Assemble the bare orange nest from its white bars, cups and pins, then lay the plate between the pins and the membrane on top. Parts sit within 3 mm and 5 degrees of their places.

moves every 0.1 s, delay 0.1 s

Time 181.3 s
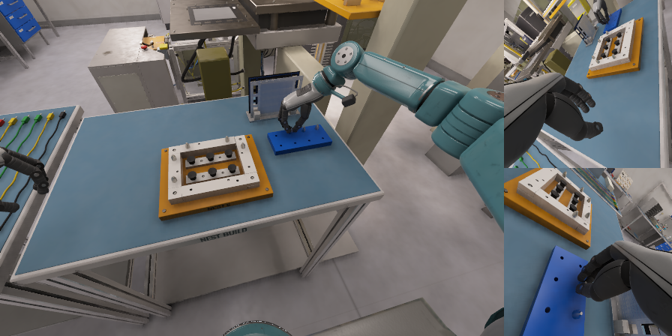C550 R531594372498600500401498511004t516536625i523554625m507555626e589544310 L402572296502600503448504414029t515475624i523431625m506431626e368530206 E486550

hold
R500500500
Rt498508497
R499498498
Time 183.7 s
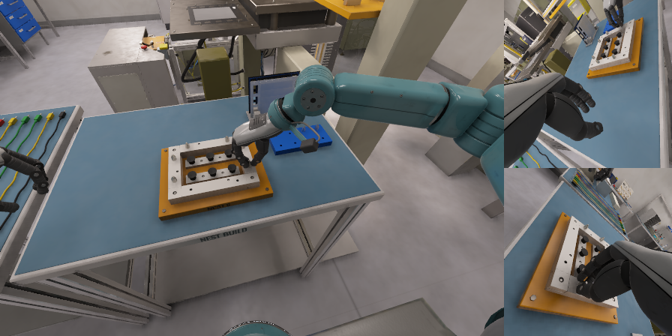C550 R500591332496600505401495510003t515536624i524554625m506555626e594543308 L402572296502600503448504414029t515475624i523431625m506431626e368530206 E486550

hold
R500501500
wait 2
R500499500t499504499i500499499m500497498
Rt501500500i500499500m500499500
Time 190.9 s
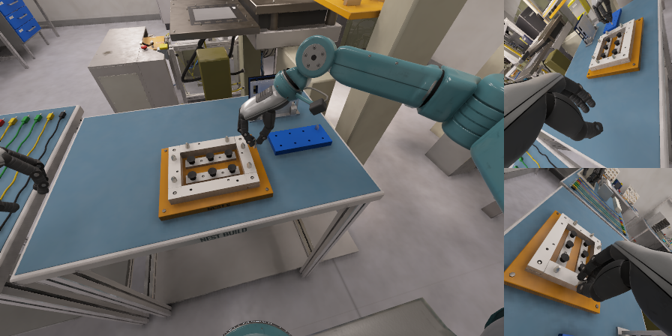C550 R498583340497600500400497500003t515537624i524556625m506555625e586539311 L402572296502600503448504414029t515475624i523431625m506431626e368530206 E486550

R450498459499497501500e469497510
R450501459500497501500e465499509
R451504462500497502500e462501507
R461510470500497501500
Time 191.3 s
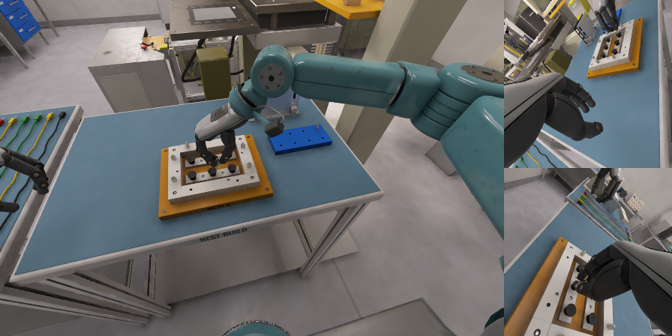C550 R476582322496600499400496496003t515537624i524556625m506555625e571538315 L402572296502600503448504414029t515475624i523431625m506431626e368530206 E486550

R475515481500497501500
R488511491
hold
hold
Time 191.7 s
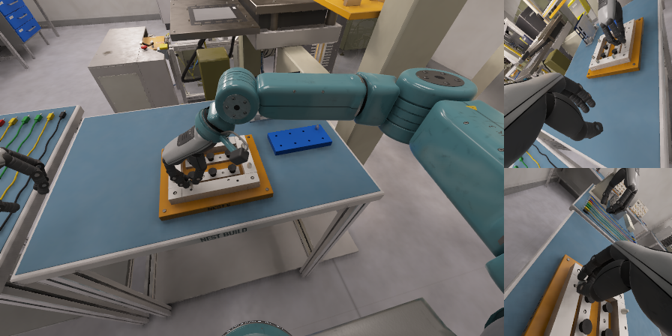C550 R467587315495600499400495493003t515537624i524556625m506555625e565541316 L402572296502600503448504414029t515475624i523431625m506431626e368530206 E486550

hold
R499501500501500500500
R498502500503500499500
R498501499
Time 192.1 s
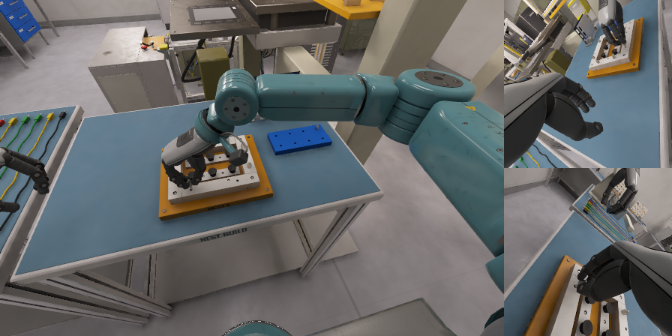C550 R467587315495600500400495493003t515537624i524556625m506555625e564541316 L402572296502600503448504414029t515475624i523431625m506431626e368530206 E486550

hold
hold
hold
R500502500
R500504500
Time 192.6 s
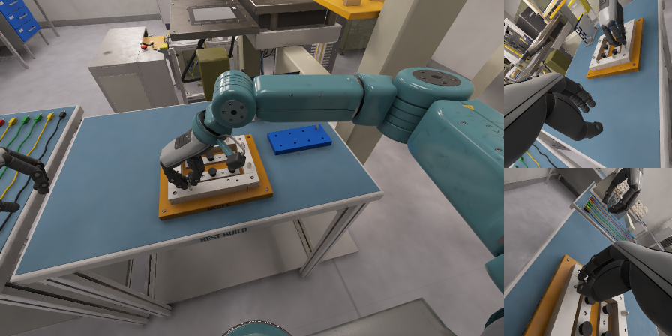C550 R466588315496600502400496493003t515537624i524556625m506555625e564540316 L402572296502600503448504414029t515475624i523431625m506431626e368530206 E486550

R500507500
R499508500
R499508500
R499506500
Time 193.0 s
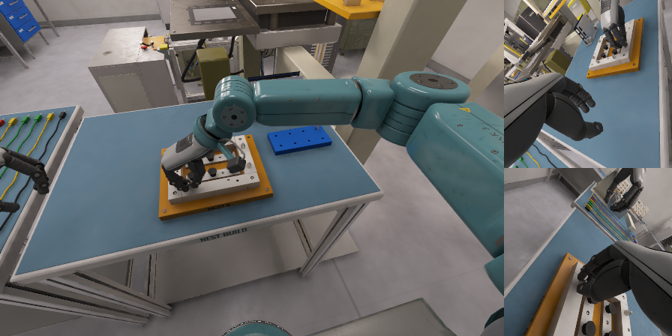C550 R466591315496600502400496493003t515537624i524556625m506555625e564542316 L402572296502600503448504414029t515475624i523431625m506431626e368530206 E486550

R500503500
R500501500
hold
hold
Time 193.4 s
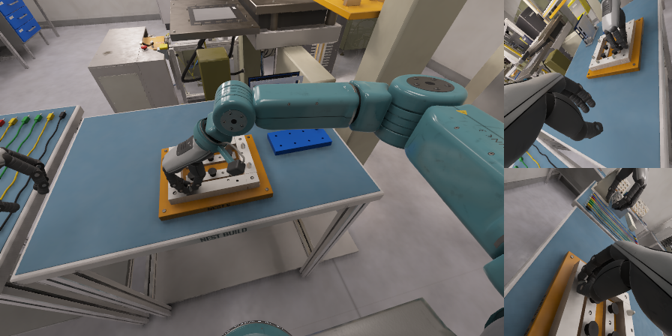C550 R466592315496600502400496493003t515537624i524556625m506555625e564543316 L402572296502600503448504414029t515475624i523431625m506431626e368530206 E486550

R500500500t500503499i499498499m500498499
R500499500t500499500i500499500m500499500
Ri500501500m500501500
Rt500499500i500502500m500502500
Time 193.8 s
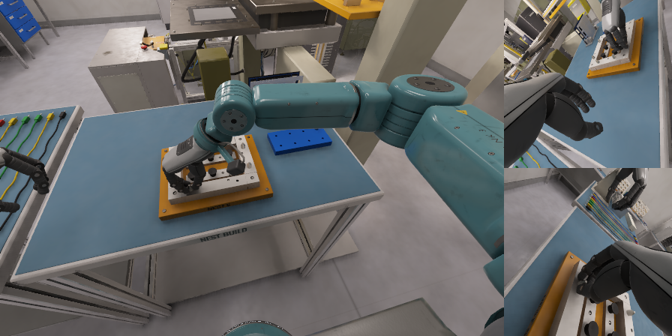C550 R466591315496600502400496493005t515536624i524556625m506555625e564543316 L402572296502600503448504414029t515475624i523431625m506431626e368530206 E486550

Rt500498500i500503500m500503500
R500499500t500497500i500503500m500503500
R500496500t500493500i500507500m500508500
R501490501
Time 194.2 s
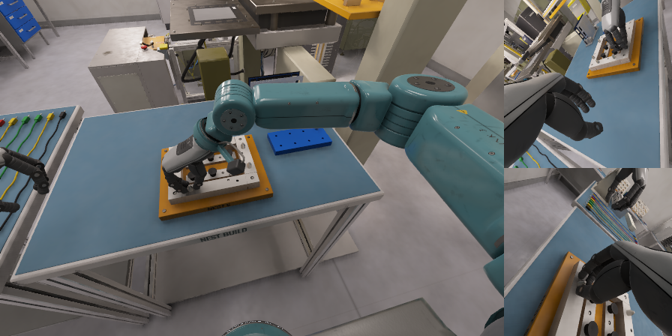C550 R466591315496600502400496493011t514533624i524560625m506559625e564543316 L402572296502600503448504414029t515475624i523431625m506431626e368530206 E486550

R506478505500501500500t501496500
R515469512500503500500
R531474522500505500500e528484498
R545485531500506499500e538490495
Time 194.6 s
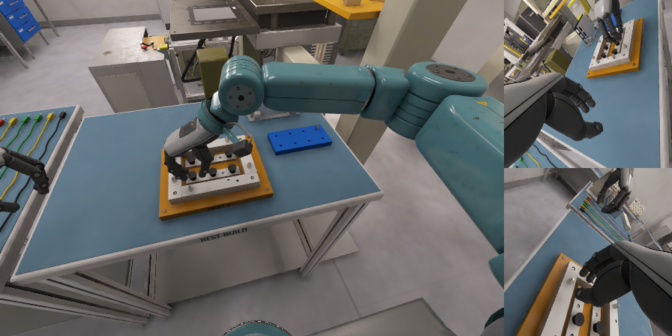C550 R471581319495600502400496496021t515529624i524565625m506565625e567539316 L402572296502600503448504414029t515475624i523431625m506431626e368530206 E486550

R552493536499506499500m501500500e542497491
R553496538499505500500e540501489
R553500538500505499500e536502488
R552502539500505499500e530503488
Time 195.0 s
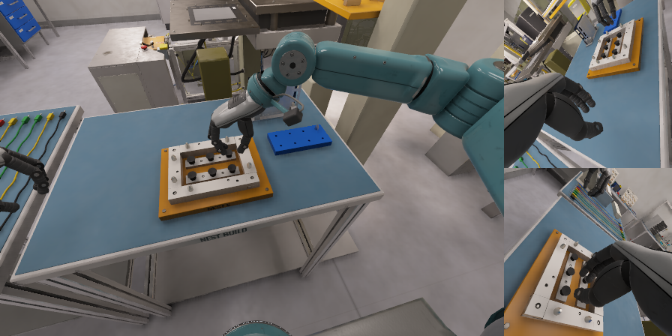C550 R496578336496600502400496505022t515528624i524565625m507565625e588536311 L402572296502600503448504414029t515475624i523431625m506431626e368530206 E486550

R552504539499505499500e526503488
R552506538499506499500e523503488
R551506539500506499500e517504490
R551506539500505499500e512502493
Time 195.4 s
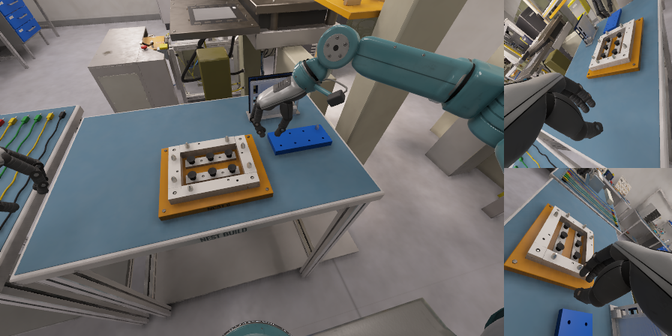C550 R518580353497600501401497514022t515528624i524565625m507565625e598538306 L402572296502600503448504414029t515475624i523431625m506431626e368530206 E486550

R552508538500505499500
R553510537500506499500
R552513536500506499500
R549515533500506499500
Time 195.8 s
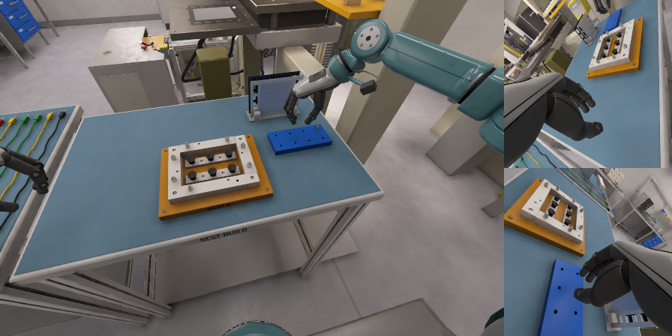C550 R540584369498600501402497521022t515528624i524565625m507565625e600540305 L402572296502600503448504414029t515475624i523431625m506431626e368530206 E486550

R538518526500505499500
R525519518500504499500
R512513509500503499500
hold
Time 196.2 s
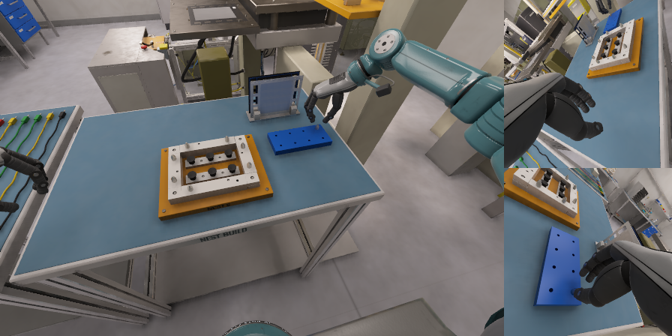C550 R553591377498600500404498527022t515528624i524565625m507565625e597543306 L402572296502600503449504414029t515475624i523431625m506431626e368530206 E486550

hold
hold
hold
hold
hold
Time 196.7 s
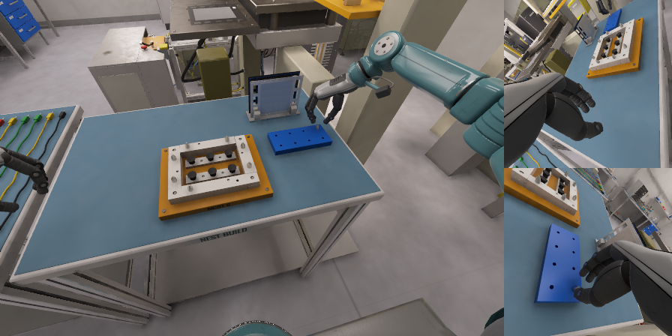C550 R552591377499600501404499528022t515528624i524565625m507565625e598543306 L402572296502600503448504414029t515475624i523431625m506431626e368530206 E486550

R499500500
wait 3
R501508501
R502516502
R502517502e497504501
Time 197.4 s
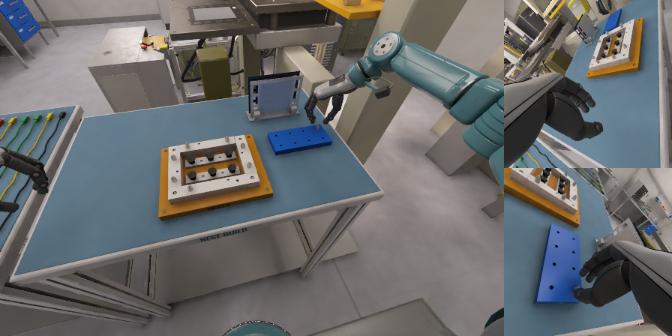C550 R553593377499600501404499528022t515528624i524565625m507565625e597543306 L402572296502600503448504414029t515475624i523431625m506431626e368530206 E486550

R502513501
R501507500
hold
hold
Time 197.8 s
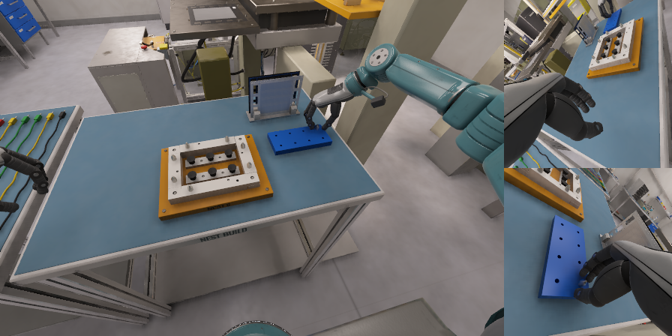C550 R553598378498600501404498528022t515528624i524565625m507565625e596545306 L402572296502600503448504414029t515475624i523431625m506431626e368530206 E486550

Rt500505500i500496500m500495500
hold
Rt500506500i500495500m500495500
Rt500505500i500495500m500495500
Rt500505500i500495500m500495500
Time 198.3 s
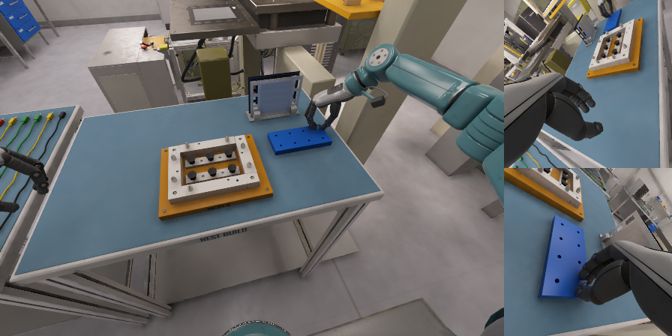C550 R553598378499600501404499528012t515533625i524560625m507559625e596545306 L402572296502600503448504414029t515475624i523431625m506431626e368530206 E486550

Rt500506500i499495500m500494500
Rt500506500i499495500m500494500
Rt500503499i499499500m499499499
Rt500507498i499498499m499498498
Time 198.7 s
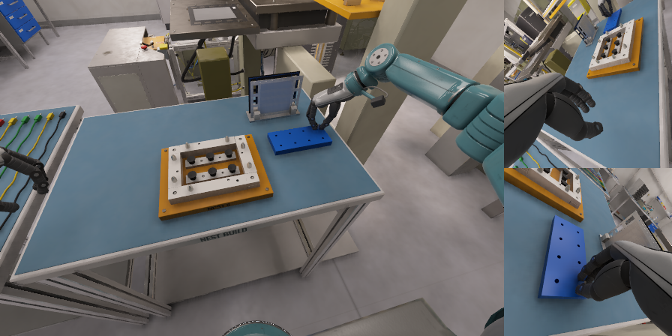C550 R553598378499600501404498528005t515535626i524556626m507555626e596545306 L402572296502600503448504414029t515475624i523431625m506431626e368530206 E486550

Rt500509496i499497498m499497497
hold
Rt501509497i499495498m500495498
Rm500496499
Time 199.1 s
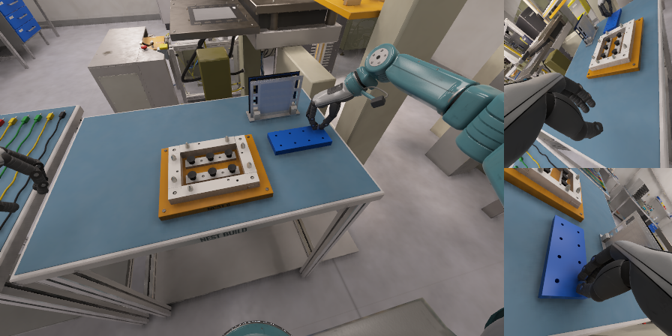C550 R553598378499600501404499528004t515537624i524556625m506555625e596545306 L402572296502600503448504414029t515475624i523431625m506431626e368530206 E486550

hold
hold
R500500500
R500498500
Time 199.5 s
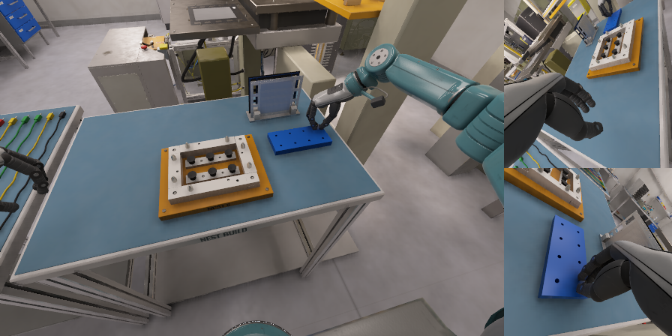C550 R553598378499600501404499528003t515537624i524556625m506554625e596545306 L402572296502600503448504414029t515475624i523431625m506431626e368530206 E486550

R500495500
R500491500
R501487500
R501485500
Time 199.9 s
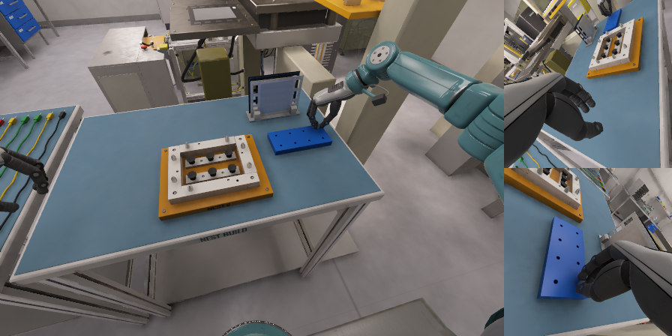C550 R553595378499600501404499528003t515537624i524556625m506554625e597543306 L402572296502600503448504414029t515475624i523431625m506431626e368530206 E486550

R500490500t500508498
hold
hold
hold
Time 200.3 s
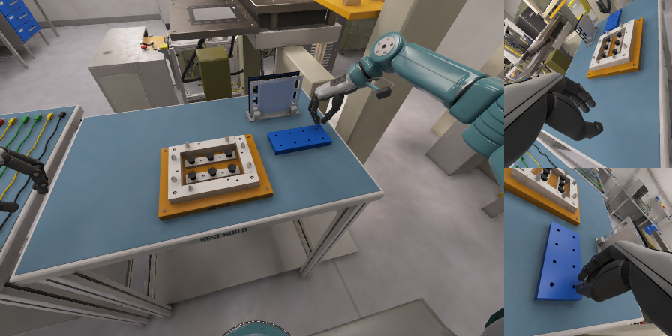C550 R553592378499600501404499528003t515537625i524556625m506554625e597542306 L402572296502600503448504414029t515475624i523431625m506431626e368530206 E486550

R490490491500499501500
R479481481500497500500
R467479470500496500500
R457483462500496500500e512491493
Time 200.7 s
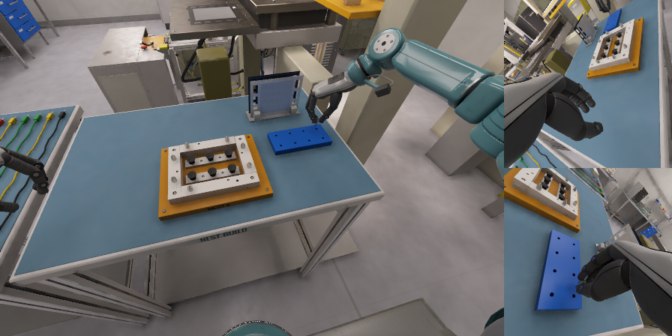C550 R549588374498600501403498526003t515537625i524556625m506554625e600541305 L402572296502600503448504414029t515475624i523431625m506431626e368530206 E486550

R453485458500497500500e508490496
R452486457499497500500
R451490456499496501500
R451493455500496501500
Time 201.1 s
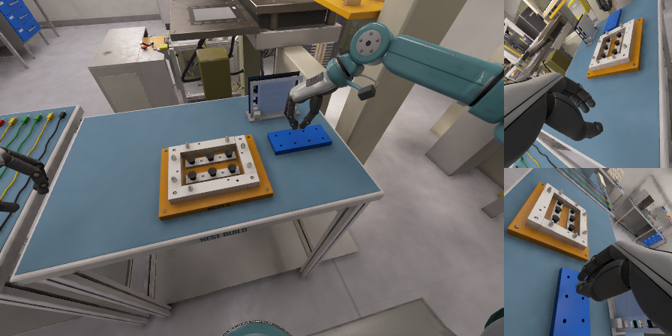C550 R527581354499600501402499520003t515537625i524556625m506554625e603538303 L402572296502600503448504414029t515475624i523431625m506431626e368530206 E486550

R451496454500496500500
R450497454499496500500e483495511
R450502453499496500500e477495513
R453507456500496500500e475499513
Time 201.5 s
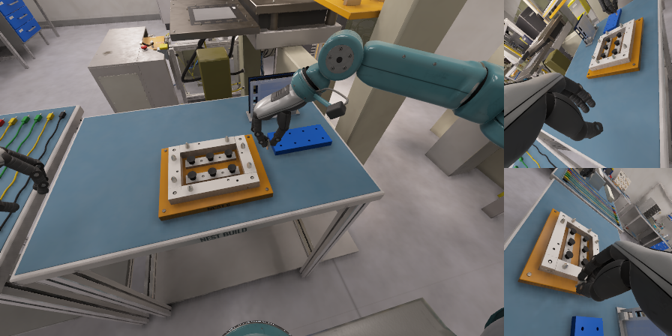C550 R509579337499600501401499515003t515537625i524556625m506554625e598536306 L402572296502600503448504414029t515475624i523431625m506431626e368530206 E486550

R465514466500497501500
R478519480499498501500t499508498
R490514491
hold
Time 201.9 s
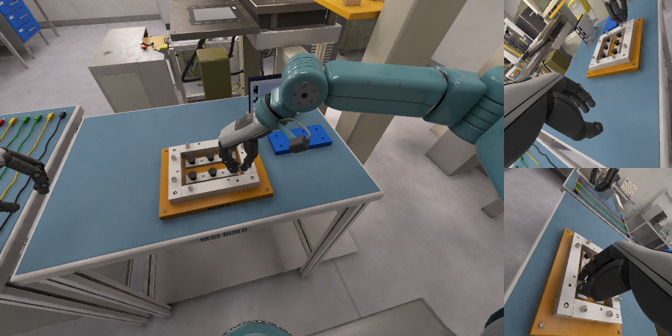C550 R493585323499600500401499511003t515537625i524556625m506554625e589538310 L402572296502600503448504414029t515475624i523431625m506431626e368530206 E486550

R500501499
hold
hold
R501502500501500499500
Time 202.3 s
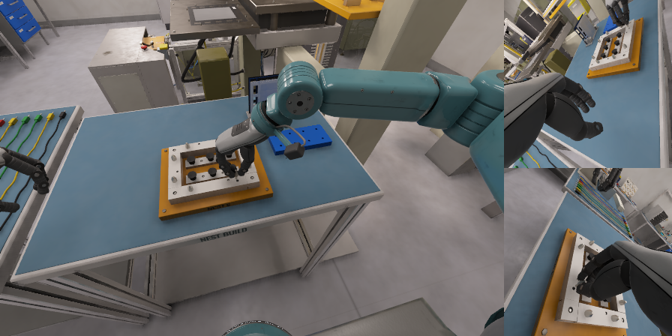C550 R492586322499600500401499511003t515537625i524556625m506555625e588539311 L402572296502600503448504414029t515475624i523431625m506431626e368530206 E486550

R501504500502500498500
hold
hold
hold
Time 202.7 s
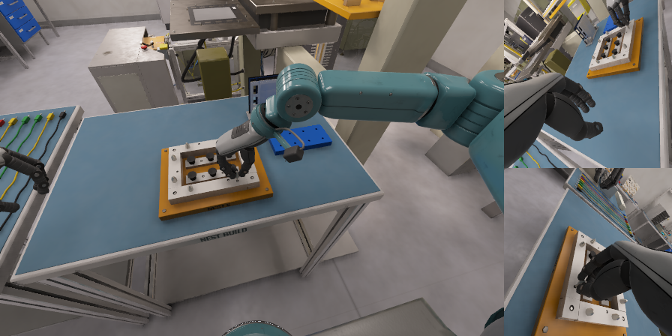C550 R493587322500600502401500511003t515537625i524556625m506555625e588539311 L402572296502600503448504414029t515475624i523431625m506431626e368530206 E486550

R500502499
R500505499
R500507500500500499500
R500508500
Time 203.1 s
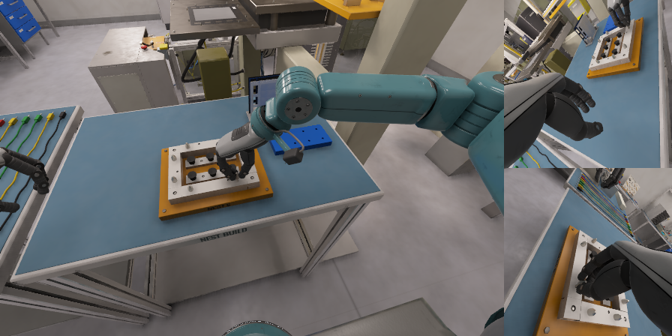C550 R493589322501600502401500511003t515537625i524556625m506555625e588539311 L402572296502600503448504414029t515475624i523431625m506431626e368530206 E486550

R500508500
R501506500
R501503500
R500501500
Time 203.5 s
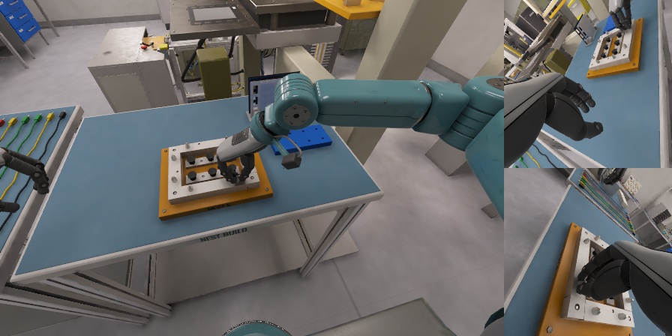C550 R493592322501600502401501511003t515537625i524556625m506555626e588541311 L402572296502600503448504414029t515475624i523431625m506431626e368530206 E486550

R500501500
hold
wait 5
R501500500t500504499i500498499m500498499
R501499500t500499500i500499500m500499500
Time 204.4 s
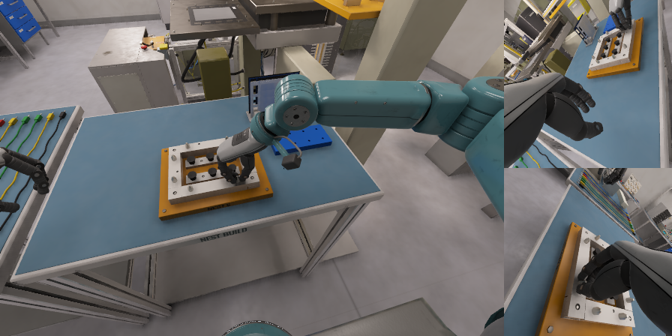C550 R493592322501600502401501511003t515537625i524556625m506555626e588541311 L402572296502600503448504414029t515475624i523431625m506431626e368530206 E486550

Ri500501500m500501500
Rt500498500i500502500m500502500
Rt500498500i500502500m500503500
R500499500t500497500i500503500m500503500
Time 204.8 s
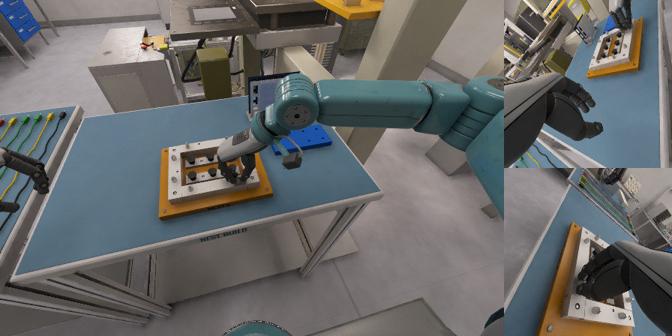C550 R493591322501600502401501511007t515535625i524558625m506556626e588541311 L402572296502600503448504414029t515475624i523431625m506431626e368530206 E486550

R500496500t500493500i500508500m500509500
R501489501i500506500
R503474507500506501500m500505500
R505460517500512503500e508479498
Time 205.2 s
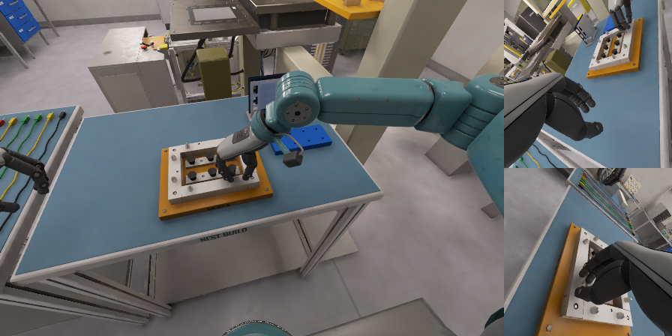C550 R493589322501600502401501511020t515529625i524564625m506564626e588540311 L402572296502600503448504414029t515475624i523431625m506431626e368530206 E486550

R511458533501519504500
R517463550501524504500
R521473560501526505500t501500500
R523481563502526505500
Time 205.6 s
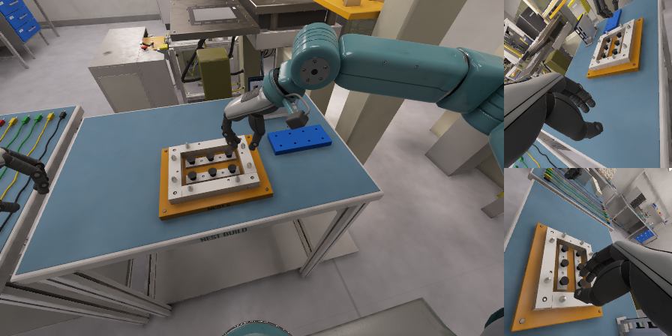C550 R499571339496600503409495540022t515528625i524565626m506565626e593532309 L402572296502600503448504414029t515475624i523431625m506431626e368530206 E486550

R524486565503525504500
R524490567504525504500e496495502
R524494567504526503500
R524497565504527503500
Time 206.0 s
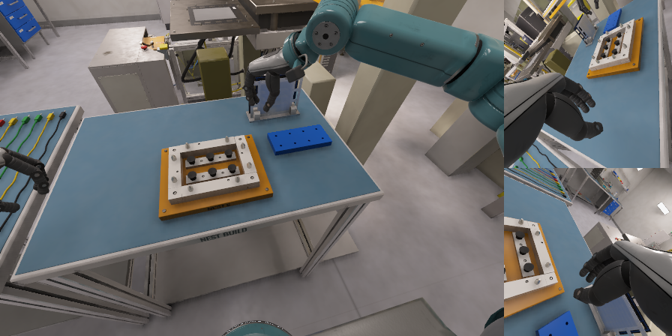C550 R509566367492599509431488571022t515528625i524565626m506565626e591530310 L402572296502600503448504414029t515475624i523431625m506431626e368530206 E486550

R524498566505528503500
R522500564506528503500
R516503549506524502500
R510506530505518501500e484499505
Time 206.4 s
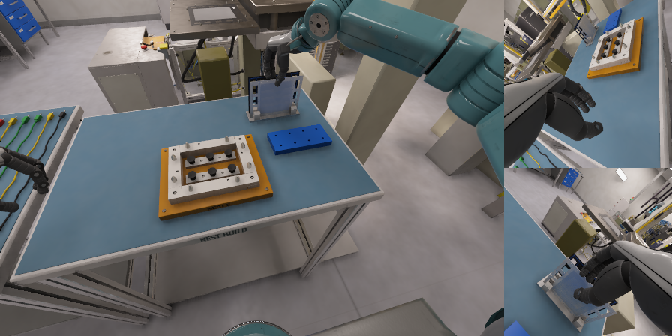C550 R519565394492598518465481592022t515528625i524565626m506565626e582531313 L402572296502600503449504414029t515475624i523431625m506431626e368530206 E486550

R504505514503510500500e490498503
R501502504502504499500
hold
hold
